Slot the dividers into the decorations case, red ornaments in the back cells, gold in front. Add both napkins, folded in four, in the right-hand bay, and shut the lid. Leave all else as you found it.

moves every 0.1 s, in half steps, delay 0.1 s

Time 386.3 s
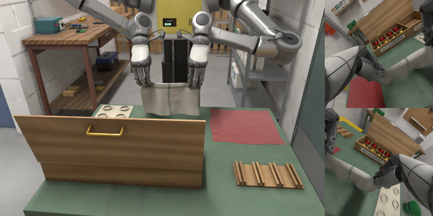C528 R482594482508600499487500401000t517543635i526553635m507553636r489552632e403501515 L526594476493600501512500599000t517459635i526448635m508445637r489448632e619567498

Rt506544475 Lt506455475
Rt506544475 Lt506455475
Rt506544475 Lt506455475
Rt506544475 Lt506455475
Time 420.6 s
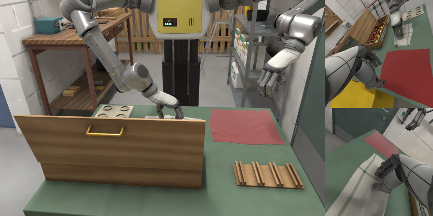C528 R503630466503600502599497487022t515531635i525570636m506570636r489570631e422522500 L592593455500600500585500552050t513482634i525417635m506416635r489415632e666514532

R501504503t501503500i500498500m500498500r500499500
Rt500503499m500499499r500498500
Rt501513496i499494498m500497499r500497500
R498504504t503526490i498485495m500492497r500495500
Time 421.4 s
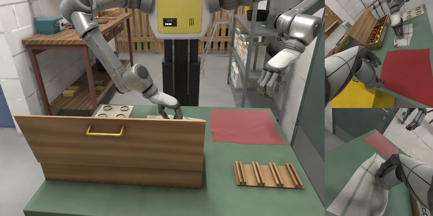C528 R504630466504600502599497487000t519552628i524560633m506562633r489562631e422523501 L592593454500600500585500552050t513482634i525417635m506416635r489415632e666514532

Rt498497502i500497500m500500501
R499504502t498495503i500499500r500498500
Rt498497502i500498500m500500501r500498500
Rt499497502i500499500
Rt499504499i500497500m500499501
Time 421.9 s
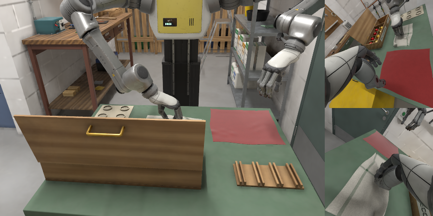C528 R504630466504600502599496487000t518547632i524559634m506561634r489559631e422523501 L592593454500600500585500552050t513482634i525417635m506416635r489415632e666515532

R496504503t500511495i499493497m500496499r500499500
Rt502521490i498488495m500493498r500498500
Rt503530483i497482491m500490496
Rt503529483i497482491m500490496
Rt503528483i497481491
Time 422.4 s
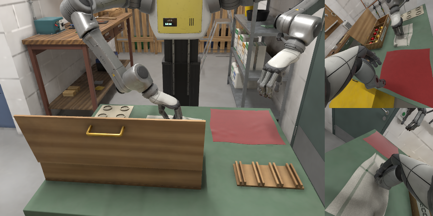C528 R504630466504600502599496487000t519551630i525558634m506560634r489557631e422523501 L592593454500600500585500552050t513482634i525417635m506416635r489415632e666515532

Rt503528483i497480490m499490495r500499500
R497504501500500500500t503528484i500478490
Rt503528484m500491496
R498506504t503528483
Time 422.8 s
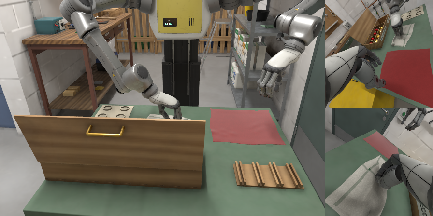C528 R504630466504600502599496487000t519552630i522560635m505557633r489556631e422523501 L592593454500600500585500552050t513482634i525417635m506416635r489415632e666515532

Rt503528483i499477489
Rt503528483m500491496r500499500
Rt503528483
Rt503528483
Rt503528483
Rt503528483
Rt503528483
R498504504t503526485i497477490
R498498504t501516493i498484494m499494498r500502500
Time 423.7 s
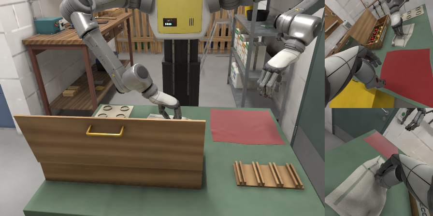C528 R504630466504600502599496487000t519553630i524560635m507558634r489555631e422523501 L592593454500600500585500552050t513482634i525417635m506416635r489415632e666515532

R498490504t498497501i500496498m500501500r500506500
R498484504t497484504i500504500m500507501r500510500
R498478504t497486504i500501500m500506502r500505500
R498478504t498487503i500505501m500507502r500505500
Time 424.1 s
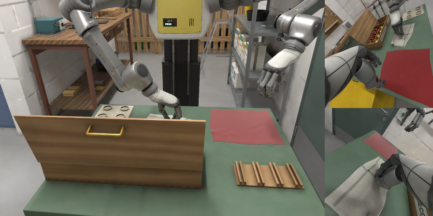C528 R504628466504600502599496488000t518545633i524561635m507561634r489562631e422521501 L592593454500600500585500552050t513482634i525417635m506416635r489415632e666514532

R497480501t499495501i500503501m500502501
R499488502500502500500t499495500i500506500m500505500r500505500
R501494503500504500500t500499500i500501500m500501500r500501500
R502498501500506500500t499497500i500503500m500503500r500503500
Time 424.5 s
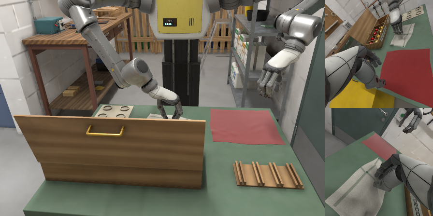C528 R504625467504600502599497487015t516535635i524566636m506566636r489567631e421518501 L592593454500600500585500552050t513482634i525417635m506416635r489415632e666514532

R502498501500508500500t500499500i500501500m500501500r500501500
R502498501500508500500t499496500i500504500m500504500r500505500
R502498501500508500500t500499500i500501500m500501500r500501500
R503498504500506500500t499496500i500503500m500504500r500504500
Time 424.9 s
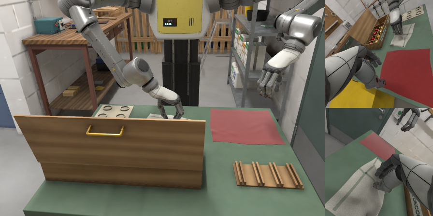C528 R504625466504600502598497480021t515532635i525569636m506569636r489570631e421518501 L592593454500600500585500552050t513482634i525417635m506416635r489415632e666514532

R503498504500508500500t500499500i500501500m500501500r500501500
R504498502499508502500t499496500i500504500m500504500r500504500
R502498501499508502500t500499500i500501500m500501500r500500501
R502498501500506500500t499496500i500504500m500504500r500503500
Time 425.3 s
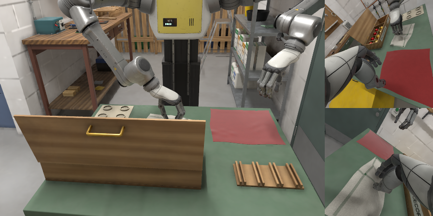C528 R505625466503600502597498475027t515529635i525572636m507572636r489573631e421518501 L592593454500600500585500552050t513482634i525417635m506416635r489415632e666514532

R501498503500508500500t500499500i500501500m500501500r500501500
R503498504500508500500t499496500i500504500m500504500r500504500
R504496502500506500500t500499500i500501500m500500499r500501500
R502498501500506500500t499496500i500504500m500504500r500504500
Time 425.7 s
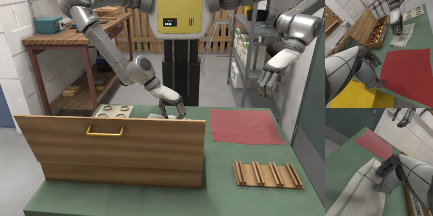C528 R506625466503600502595498470032t515527635i525575636m507575635r489575631e421518501 L592593454500600500585500552050t513482634i525417635m506416635r489415632e666514532

Rt499494500i500506500m500506500r500506500
Rt499491499i500509499m500510500r500509500
Rt498489500i500510500m500511500r500511500
Rt498489500i500511500m500511500r500511500
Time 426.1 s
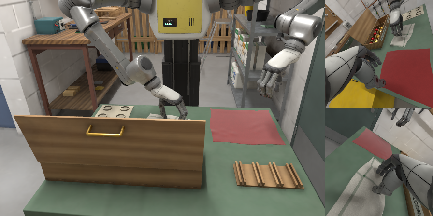C528 R506625466503600502595498469046t514520634i525582635m507582635r489583631e421518501 L592593454500600500585500552050t513482634i525417635m506416635r489415632e666514532

Rt498489500i500511500m500511500r500511500
Rt498489500i500511500m500511500r500511500
R499498502t498489499i500511500m500511500r500511500
Rt498489499i500511500m500511500r500511500
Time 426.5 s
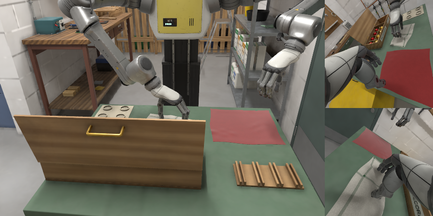C528 R506625466503600502595498469077t511505634i525598636m507598635r489599632e421518501 L592593454500600500585500552050t513482634i525417635m506416635r489415632e666514532

Rt498489500i500511500m500511500r500511500
Rt499492500m500507500
hold
hold
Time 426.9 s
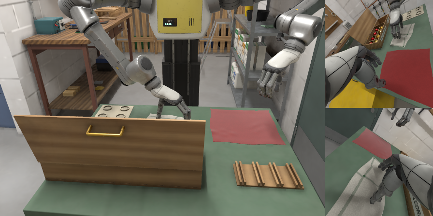C528 R506625466503600502595498469099t509494634i525609636m507608636r489609632e421518501 L592593454500600500585500552050t513482634i525417635m506416635r489415632e666514532

R497500501499502502500
R496502498
R496504498498504499500
R495506497498506499500
R495508497
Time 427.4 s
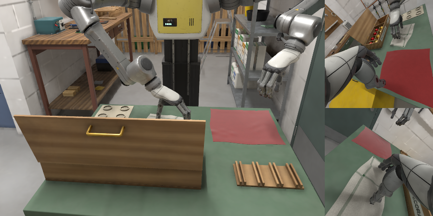C528 R506625465502600501594498467099t509493634i525609636m507608636r489609632e421519501 L592593454500600500585500552050t513482634i525417635m506416635r489415632e666514532

R495508497499502502500
R496510498499502502500
R498510499
R499510502
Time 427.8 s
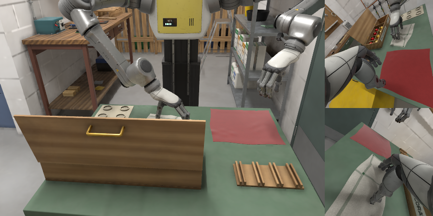C528 R505628464501600501593499464099t509493634i525609636m507608636r489609632e421521501 L592593454500600500585500552050t513482634i525417635m506416635r489415632e666514532

R498506504
hold
hold
hold
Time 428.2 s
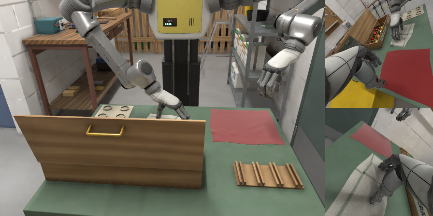C528 R505629464501600501593499464099t509493634i525609636m507608636r489609632e421522501 L592593454500600500585500552050t513482634i525417635m506416635r489415632e666514532

R498502504
R496506503499500497500
hold
hold
R499500502
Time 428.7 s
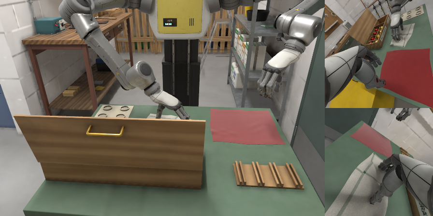C528 R505630464502600500593498464099t509493634i525609636m507609636r489609632e420524501 L592593454500600500585500552050t513482634i525417635m506416635r489415632e666514532

R499502502
Rt500502500i500498500r500497500
Rt500515502i500492501m500496500r500494500
R499502502t501529502i499485502m500492500
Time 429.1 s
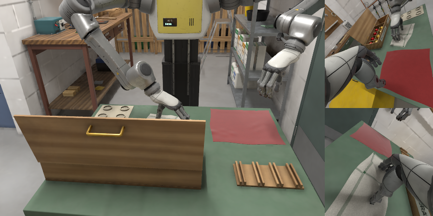C528 R505630464502600500593498464098t509493634i525607636m507608635r489608632e420524501 L592593454500600500585500552050t513482634i525417635m506416635r489415632e666514532

R499504502t501538500i499481502m500488500r500496500
R498504504t502541497i499480501m500488500r500497500
Rt501530496i500487499m500491500r500495500
R499504502t501525491i500481495m500481498r500493500
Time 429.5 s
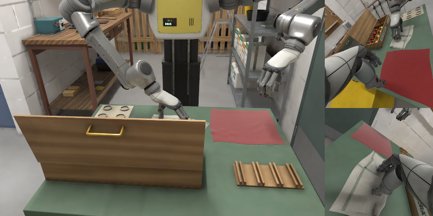C528 R505629464502600500593499464045t515530635i524586638m507595635r489602632e421523501 L592593455500600500585500552050t513482634i525417635m506416635r489415632e666515532

R496502503501500498500t500513495i500479495m500478498r500491500
Rt499503498i500487497m500485499r500494500
Rt495481505i501510502m500504501r500499500
Rt493463505i501527502m500520501r500505500
